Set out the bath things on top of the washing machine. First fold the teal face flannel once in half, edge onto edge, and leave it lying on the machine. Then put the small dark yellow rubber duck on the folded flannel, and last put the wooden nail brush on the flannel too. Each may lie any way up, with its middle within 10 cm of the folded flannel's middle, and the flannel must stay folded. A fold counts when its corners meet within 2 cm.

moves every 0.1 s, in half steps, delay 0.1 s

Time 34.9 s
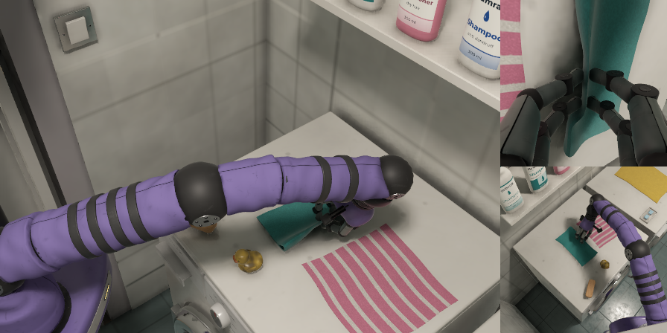C545 R543731435470588538446452569004t518494647i518514647m482509648r482490647e482661390

Rt500507496i500488495m500487494r500512495
Rt500494499i500500498m500501497r500498498
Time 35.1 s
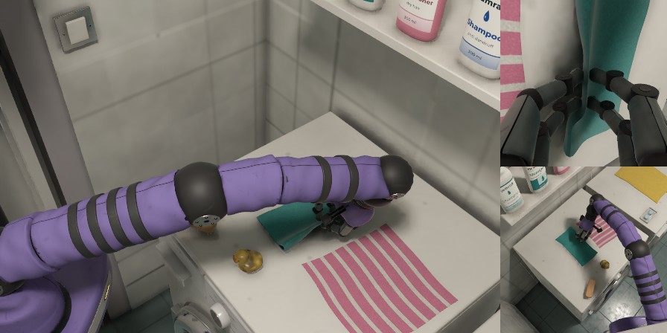C545 R543731435470588538446452569004t518494647i518514647m482509648r482490647e482661390

Rt500478500i500514500m500518499r500482500
Rt500476500i500519500m500523499r500477500
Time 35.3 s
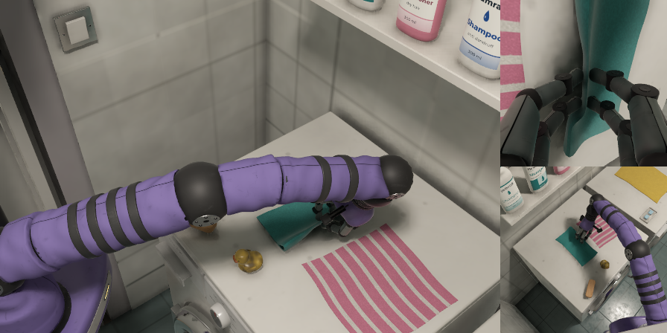C545 R543731435470588538446452569005t518492646i518514647m482510647r482490647e482661390

Rt500479500i500518500m500522500r500479500
Rt500491500i500510500m500512500r500489500
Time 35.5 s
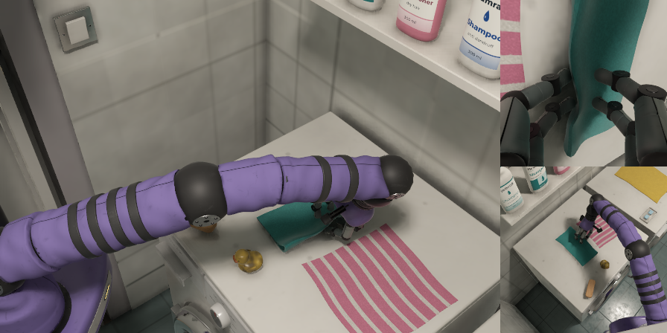C545 R543731435470588538446452569031t518476647i518523647m482522647r482478647e482661390

Rm500504500
hold
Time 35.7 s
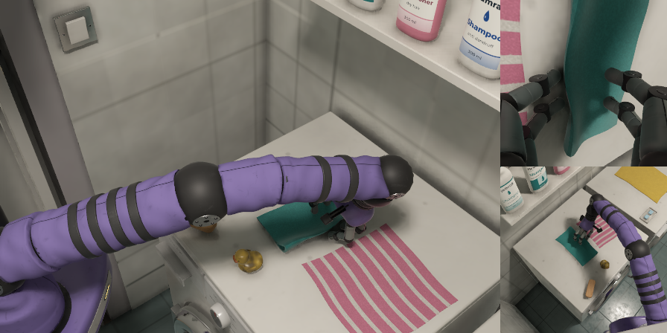C545 R543731435470588538446452569049t518467647i518532646m482532646r482468646e482661390

hold
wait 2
R504482495t500495500i500506500m500505500r500495500
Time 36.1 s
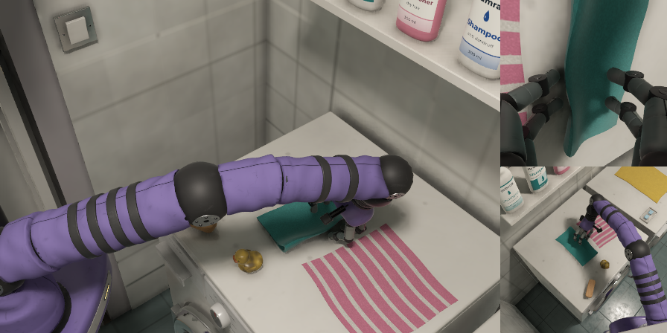C545 R543731435470588538446452569050t518467647i518533647m482533647r482467647e482661390

R506464489t500489500i500511500m500511500r500489500
R501444480497504498500
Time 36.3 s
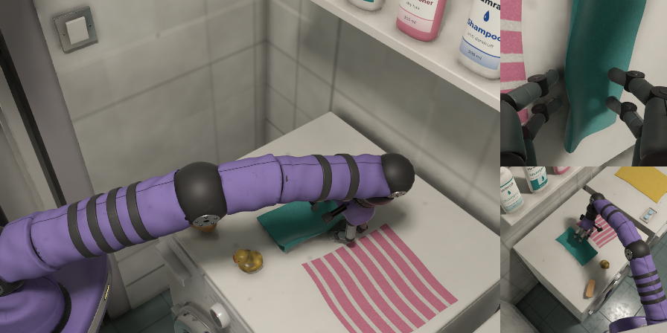C545 R543728435470588538446452569055t518464647i518536647m482535647r482465647e482661390

R491436473491508495500
R466448468485512493500
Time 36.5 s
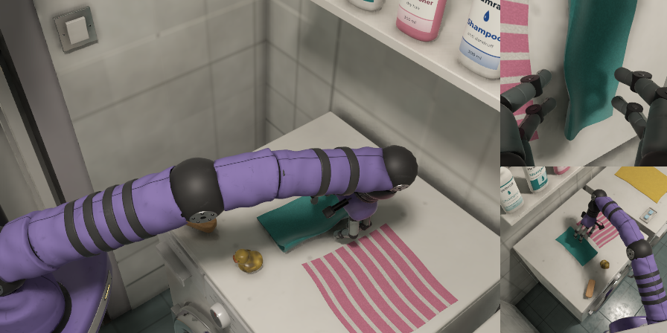C545 R543724433472588537446453570067t518458647i518541647m482541647r482459647e481658389

R445470469482516491500e435382489
R431478468480518489500e421382496
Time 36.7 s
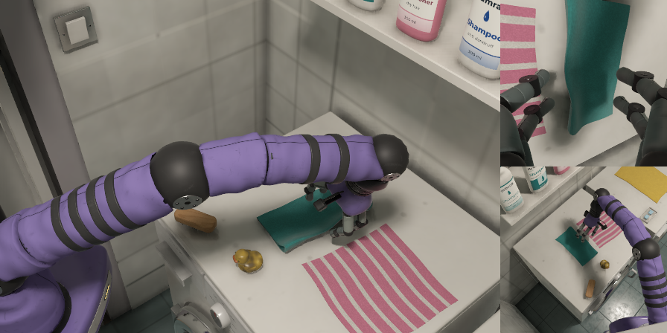C545 R539717429477592532449460577071t518456647i518543647m482544647r482456647e476647387

R416484464474522487500
R404490460468526485500
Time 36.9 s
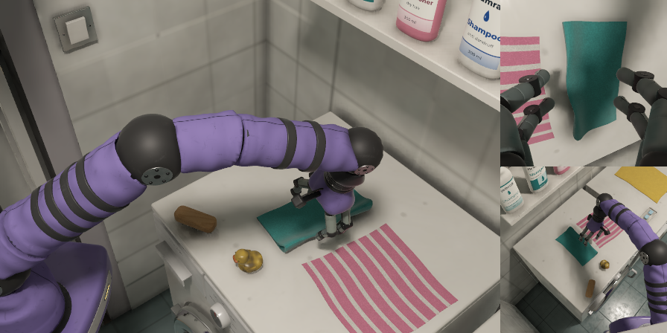C545 R531715425483595526454469583071t518456647i518544647m482544646r482456647e468634387

R396492461467528484500
R397494462470526486500
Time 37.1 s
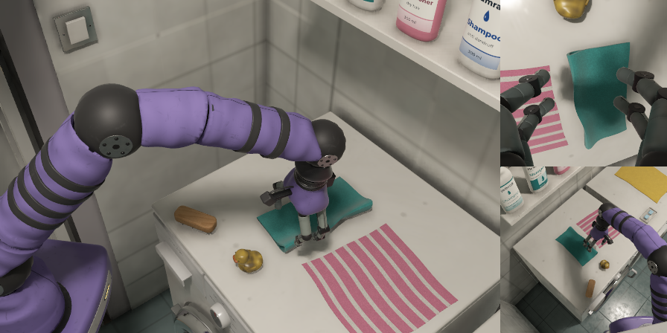C545 R520714420492598516462482591071t518456647i518544647m482544646r482456647e456622388

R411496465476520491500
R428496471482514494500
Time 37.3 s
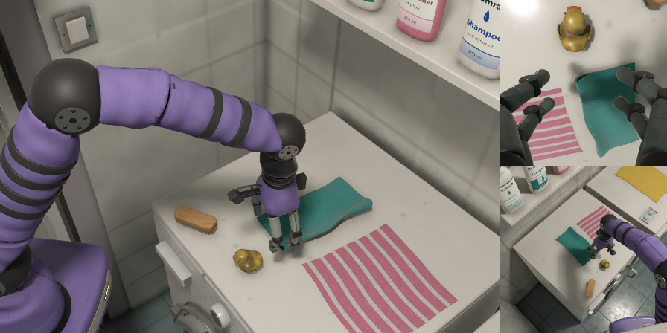C545 R509714416498600506470493595071t518456647i518544647m482544646r482456647e444613390

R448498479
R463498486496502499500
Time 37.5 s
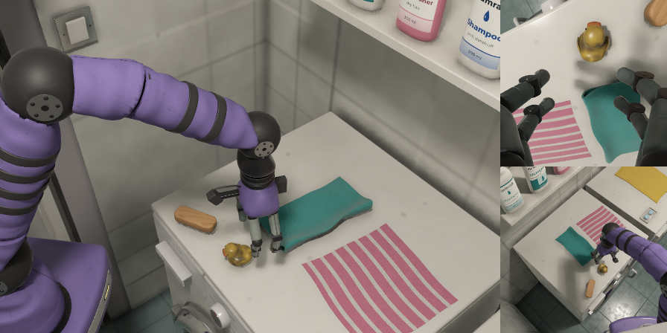C545 R502713413500600501474499597071t518456647i518544647m482544646r482456647e436609390

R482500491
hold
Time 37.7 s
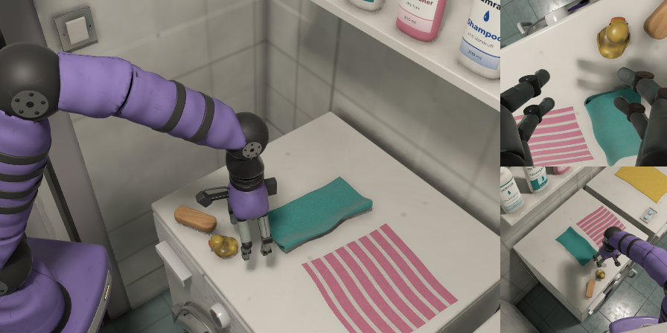C545 R499713412501600500475500597071t518456647i518544647m482544646r482456647e432607390

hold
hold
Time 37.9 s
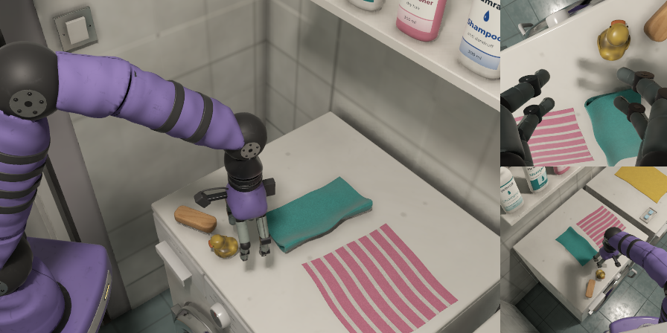C545 R499713411501600500474500597071t518456647i518544647m482544646r482456647e431607390

R487504513502516501500
R475510526502532501500
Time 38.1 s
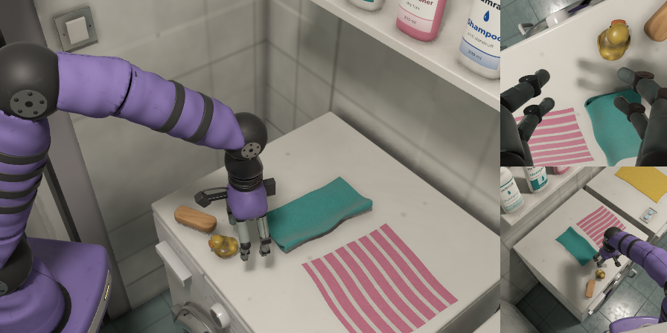C545 R499714412500600500476500597071t518456647i518544647m482544646r482456647e432607390

R467514532500548500500
R464522533499558502500
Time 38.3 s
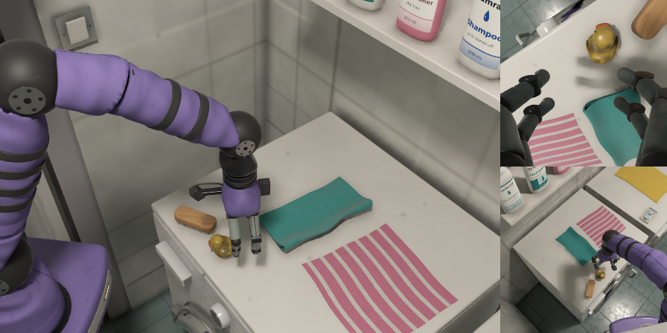C545 R496715415500600500491500600071t518456647i518544647m482544646r482456647e431606391

R464538533500552500500
R468554531500536500500
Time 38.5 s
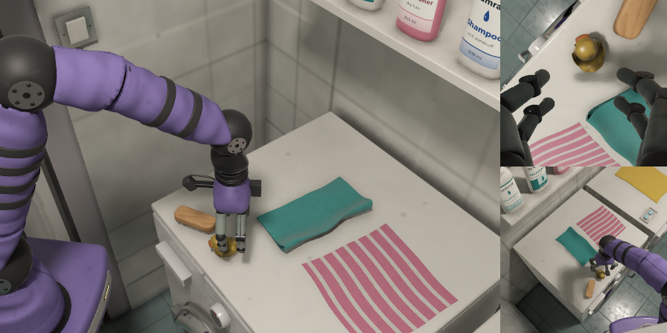C545 R492718419500600500513500599071t518456647i518544647m482544646r482456647e429606393

R481562518500520500500
R493562505
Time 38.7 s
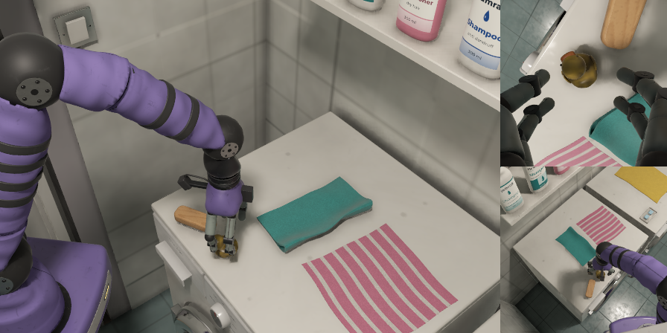C545 R489723421500600500523500597071t518456647i518544647m482544646r482456647e430607395

R498548499
R498532499
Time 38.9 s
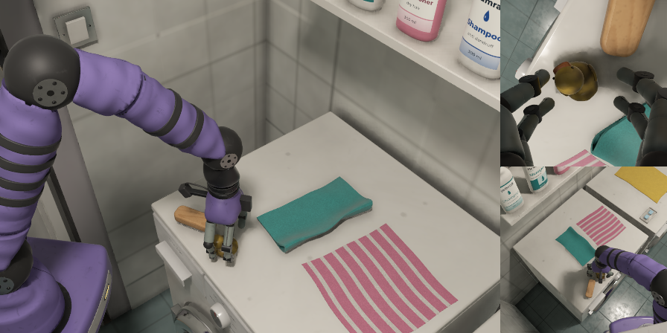C545 R488731422500600500526500597071t518456647i518544647m482544646r482456647e434609397

R500514500
R500504500
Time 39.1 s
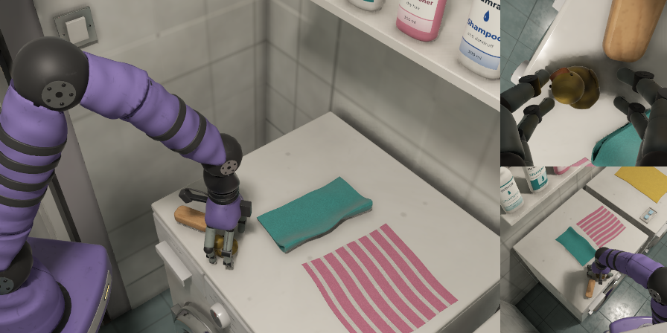C545 R488734422500600500526500597071t518456647i518544647m482544646r482456647e436610398

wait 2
Rt500505500i500494500m500494500r500506500
Rt500511500i500489500m500489500r500511500
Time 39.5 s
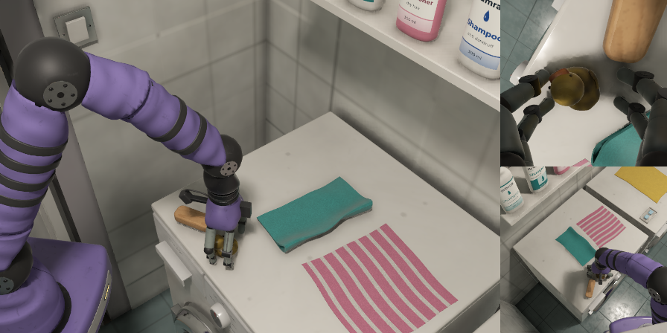C545 R488734422500600500526500597071t518456647i518544647m482544646r482456647e437610398

Rt500512500i500488500m500488500r500512500
Rt500512500i500488500m500488500r500512500
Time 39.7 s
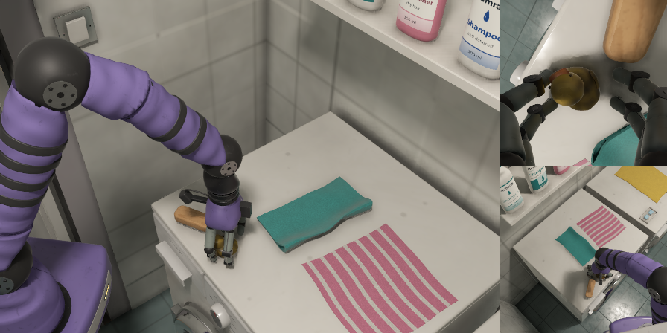C545 R488734422500600500526500597057t518463647i518537647m482537647r482463647e437610398

Rt500512500i500488500m500488500r500512500
Rt500505500i500495500m500495500r500505500
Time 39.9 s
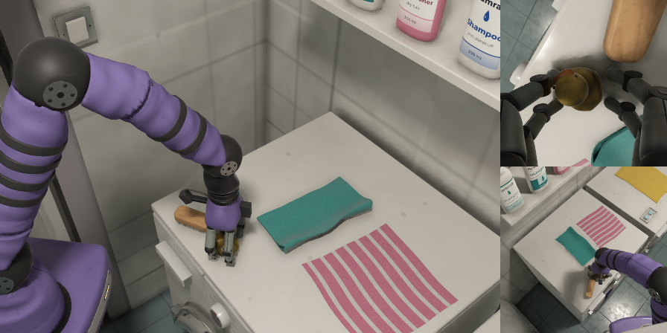C545 R488734422500600500526500597044t518470647i518530647m482530647r482470647e437610398

Rt500505499i500493499m500493499r500507499
Rt500507497i500490497m500489497r500510497
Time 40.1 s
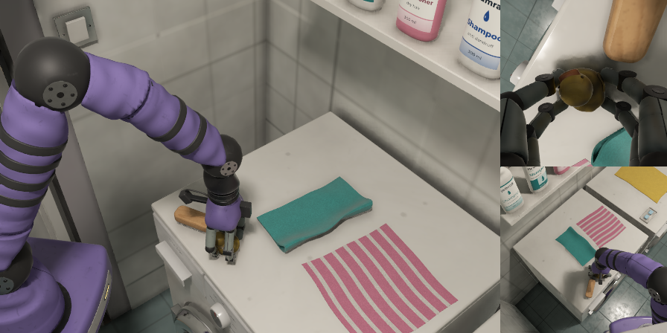C545 R488734422500600500526500597036t518474647i518526647m482527647r482474647e437610398

Rt500510497i500487496m500487496r500512496
Rt500509497i500489496
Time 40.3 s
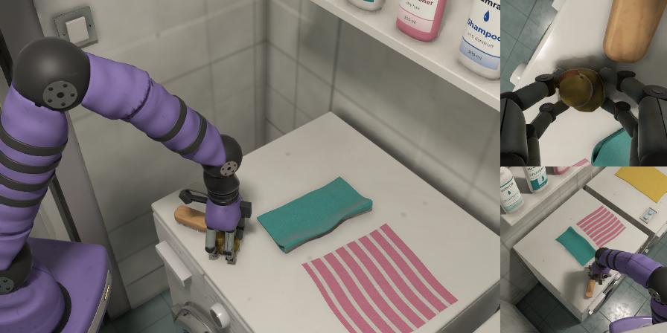C545 R488734422500600500526500597034t518474647i518525646m482526646r482476646e437610398

Ri500490497
hold
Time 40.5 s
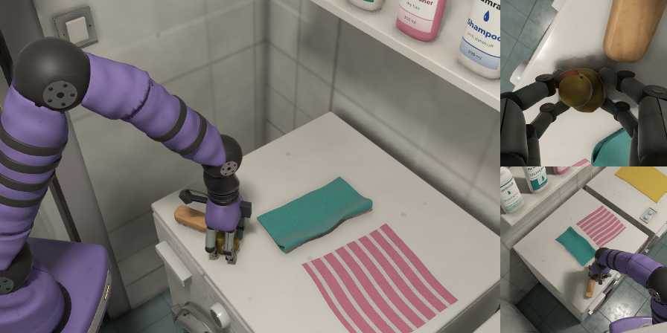C545 R488734422500600500526500597033t519475646i518524646m482525646r482477646e437610398

hold
R502484501
R504466501
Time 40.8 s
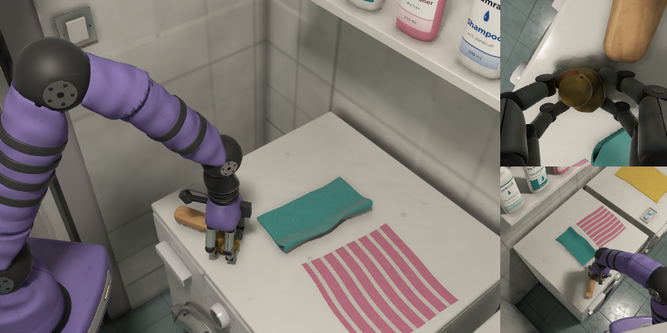C545 R488734422500600500526500597033t519475646i518524646m482525646r482477646e437610398

R512446504
R524436509
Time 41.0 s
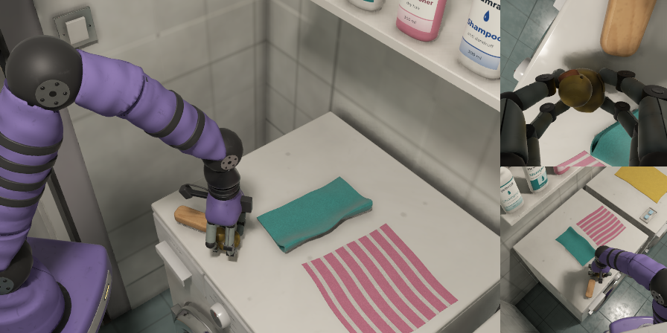C545 R489729422500600500526500597033t519475646i518524646m482525646r482477646e435609397

R549436519
R577446528
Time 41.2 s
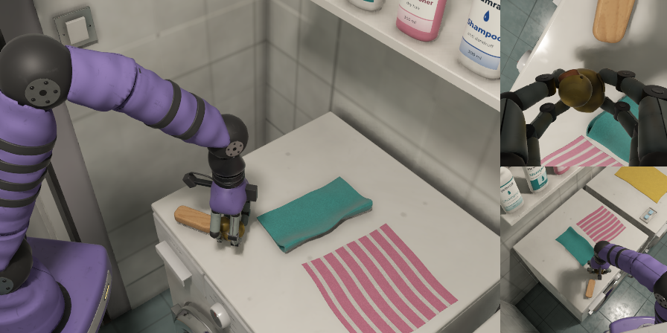C545 R491724423500600500526500597033t519475646i518524646m482525646r482477646e432608396

R598470537e557534528
R606496540e574550536
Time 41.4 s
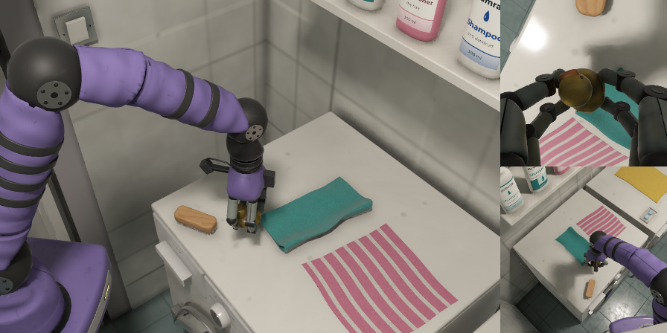C545 R499717426500600500526500597033t519475646i518524646m482525646r482477646e435609397

R600520538e578560534
R586538530
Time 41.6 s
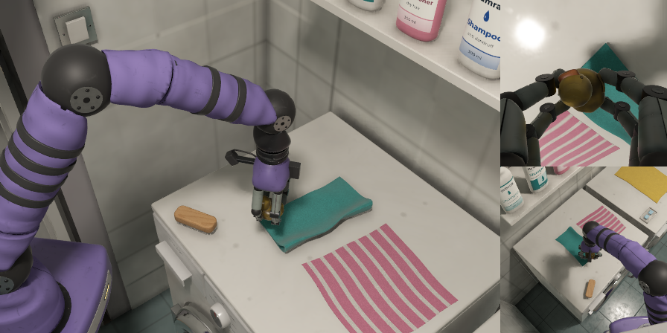C545 R514717431499600500526500597033t519475646i518524646m482525646r482477646e444615401

R558552520
R533556510
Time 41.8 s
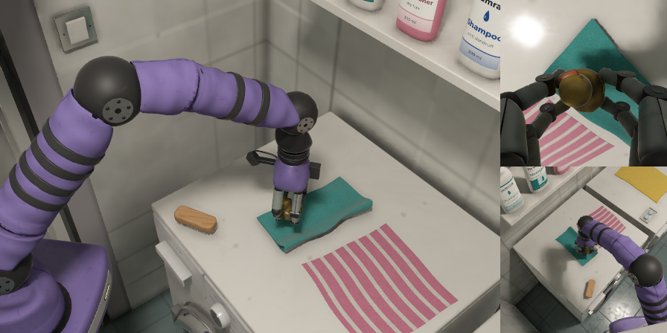C545 R522722434499600500526501597033t519475646i518524646m482525646r482477646e452622404

R515546504
R504530501
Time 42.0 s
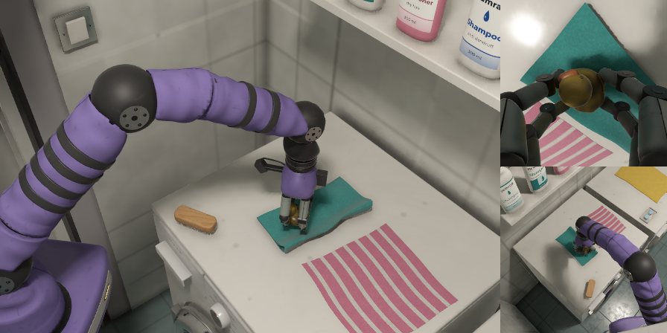C545 R525728435499600500526501597033t519475646i518524646m482525646r482477646e457627406

R499516502
hold
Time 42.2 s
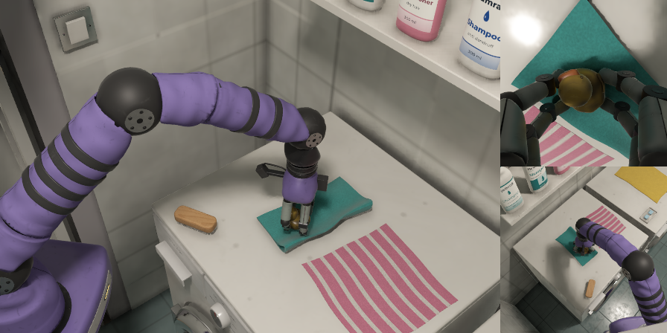C545 R525731435500600500526500597033t519475646i518524646m482525646r482477646e458628407

hold
hold
hold
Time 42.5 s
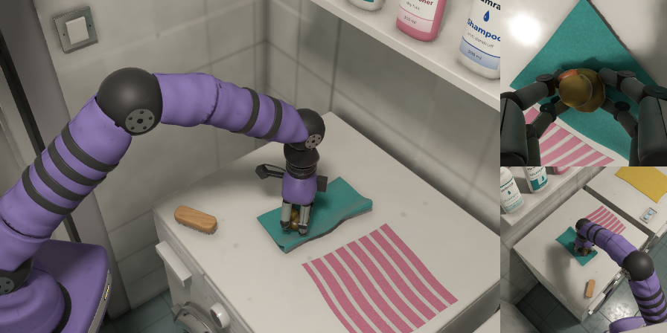C545 R525731435500600500526500597033t519475646i518524646m482525646r482477646e458628407

Rt500506498i500493498m500491498r500507498
Rt500502499i500497499m500497499r500502499
Rt500499500i500501500m500501500r500499500
Rt500499500i500501500r500499500
Rt500498500i500502500m500502500r500499500
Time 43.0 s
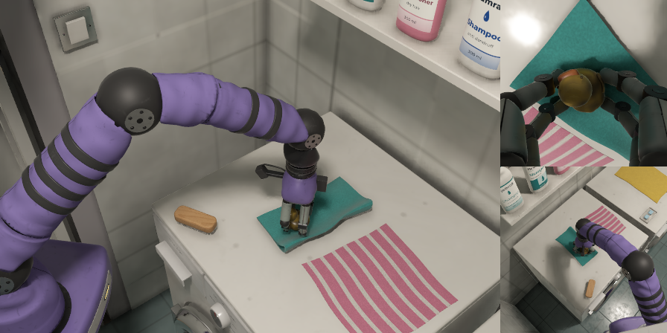C545 R525731435500600500526500597035t519474646i518525646m482527646r482475646e458628407

Rt500498500i500502500m500502500r500498500
Rt500494500i500506500m500506500r500493500
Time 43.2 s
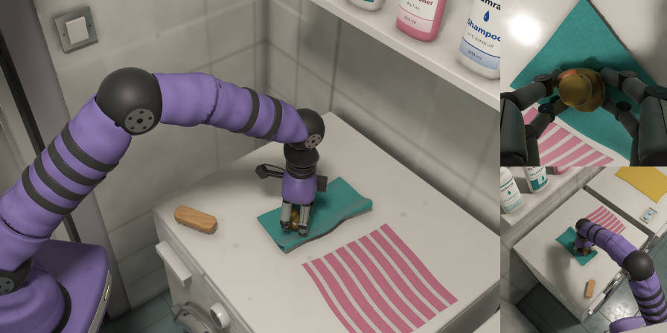C545 R525731435500600500526500597038t519472646i518526646m482527646r482475646e458628407

Rt500489500i500512500m500511500r500487500
hold
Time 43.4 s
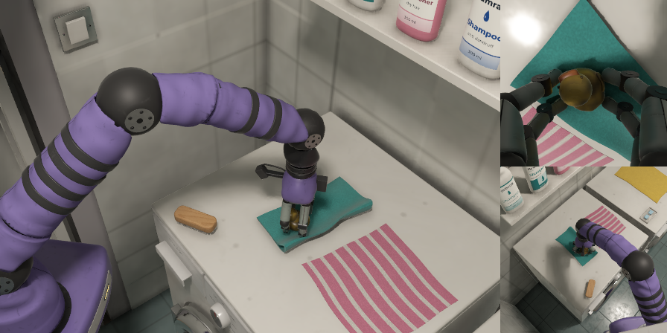C545 R525731435500600500526500597044t519469646i518529646m482530646r482471646e458628407

hold
hold
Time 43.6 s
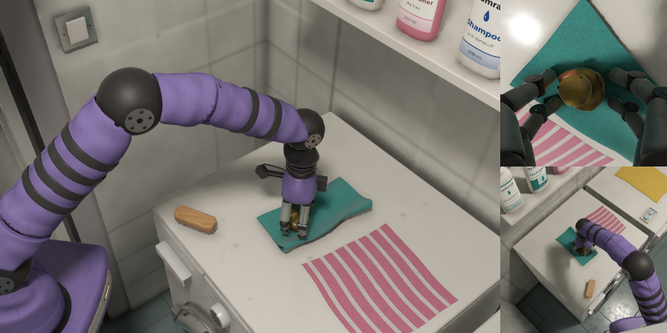C545 R525731435500600500526500597058t519462646i518536646m482537646r482464646e458628407

Ri500502501r500498501
hold
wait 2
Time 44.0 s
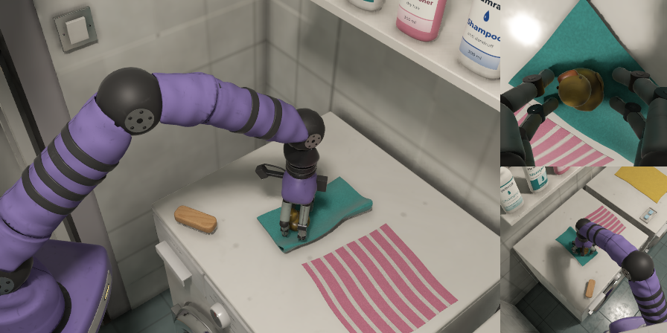C545 R525731435500600500526500597062t519461646i518539647m482538646r482461647e458628407

R500480500
R500456500
R493434499500502500500
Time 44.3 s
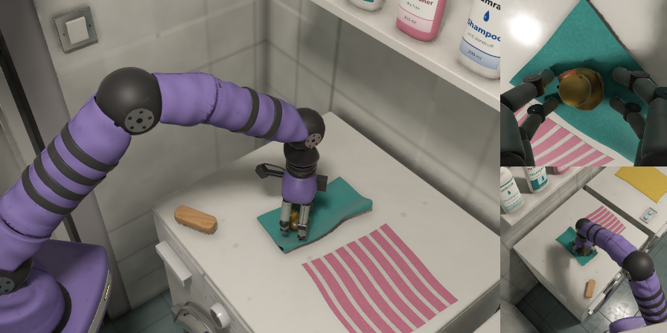C545 R525731435500600500526500597062t519461646i518539647m482538646r482461647e458628406

R477424500500504500500
R441436504500508500500
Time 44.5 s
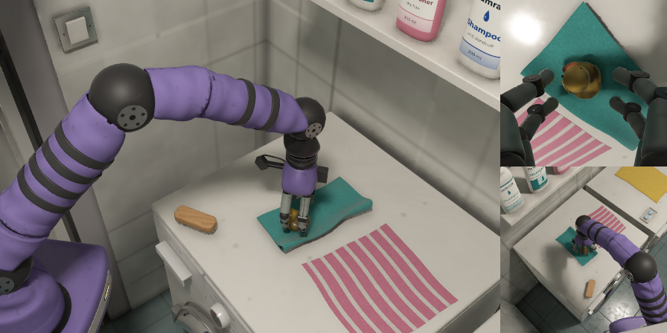C545 R525725435500600500526500597062t519461646i518539647m482538646r482461647e455625405

R404460505500512500500
R385482506499514502500
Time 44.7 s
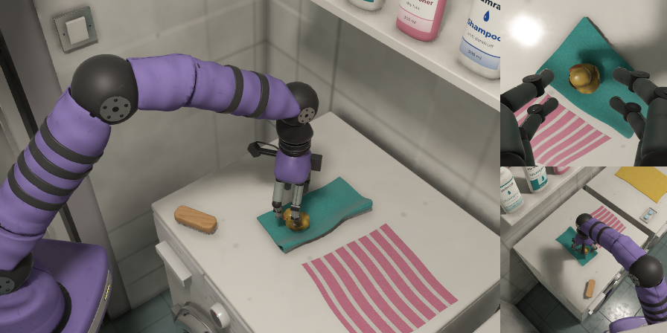C545 R522716435500600500528500596062t519461646i518539647m482538646r482461647e449620404

R379494504499514502500
R381500505499514502500
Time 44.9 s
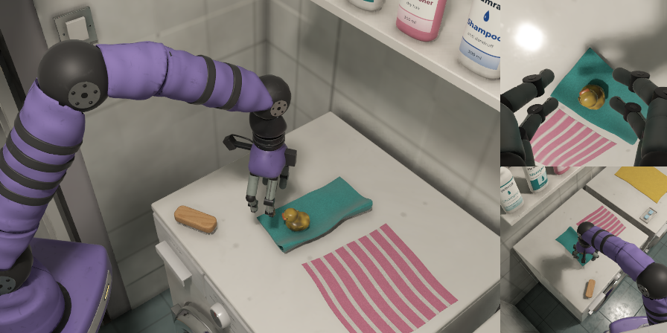C545 R510713436501600500533500595062t519461646i518539647m482538646r482461647e440613403

R383500506502514501500
R397502505502512501500
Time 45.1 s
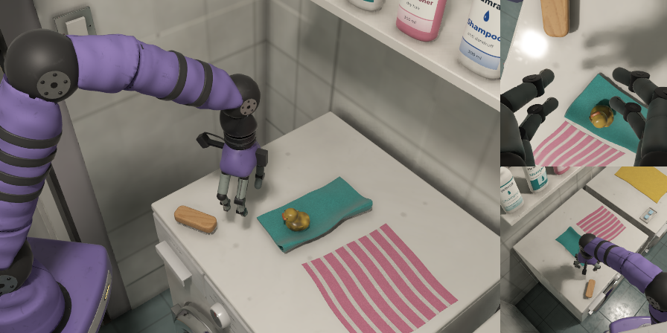C545 R493713437500600500539500592062t519461646i518539647m482538646r482461647e431608401

R413500503499508502500
R436500503
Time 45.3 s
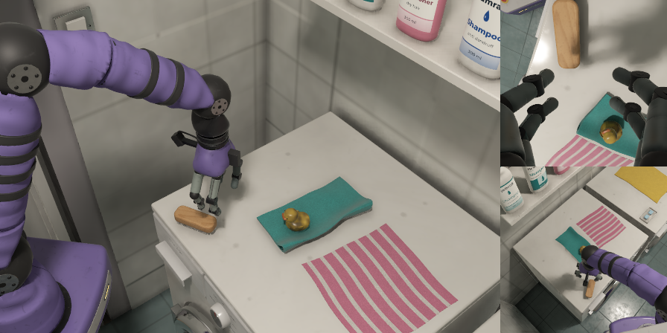C545 R481713438501600500543499590062t519461646i518539647m482538646r482461647e423605399

R458500502
R479500501
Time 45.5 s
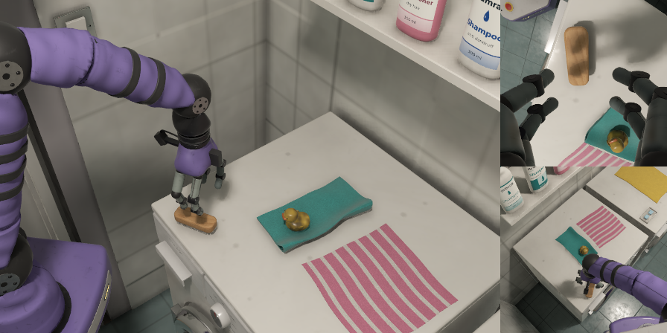C545 R474713438500600500545500589062t519461646i518539647m482538646r482461647e419603398

hold
hold
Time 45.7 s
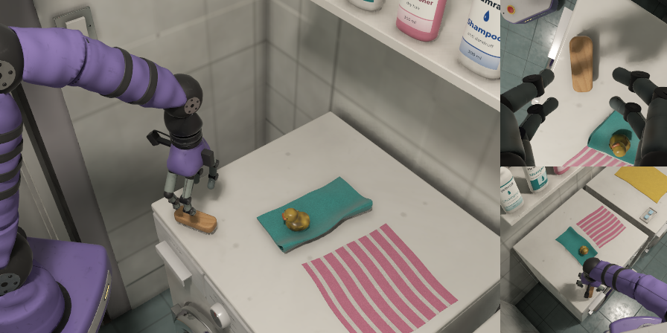C545 R471713438500600500545500589062t519461646i518539647m482538646r482461647e417603397

hold
R500514500
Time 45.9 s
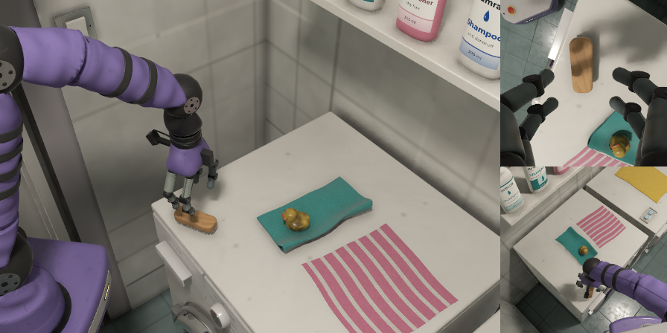C545 R471713438500600500545500589062t519461646i518539647m482538646r482461647e417603397

R500532500
R501548498500498500500
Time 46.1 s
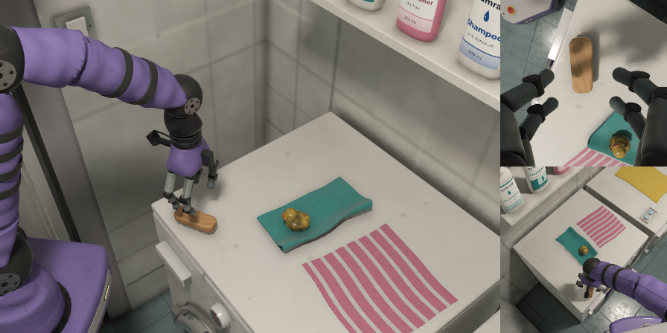C545 R471714438500600500545500589062t519461646i518539647m482538646r482461647e418603398

R500556497
R500558497
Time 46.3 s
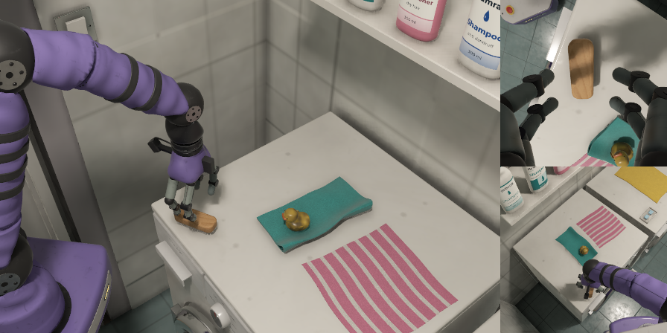C545 R471720438500600500544501590062t519461646i518539647m482538646r482461647e421604399

R498552499
R500538500e519510521
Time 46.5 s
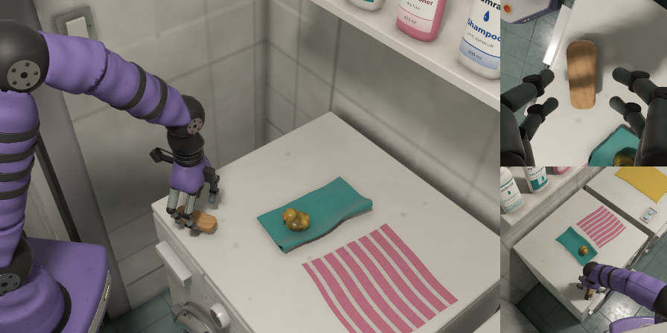C545 R471725438500600500544501590062t519461646i518539647m482538646r482461647e424606402

R500526500e510508516
R500512500e505504507
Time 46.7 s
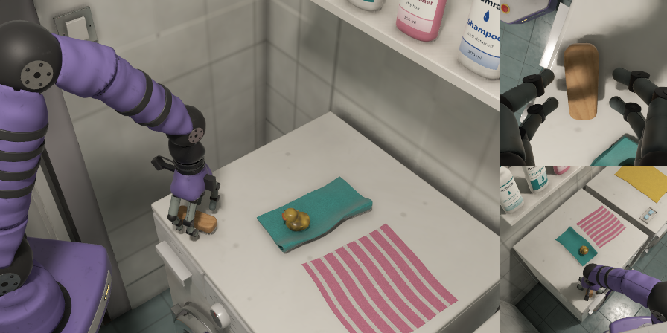C545 R471730438500600500544501590062t519461646i518539647m482538646r482461647e427607404

hold
hold
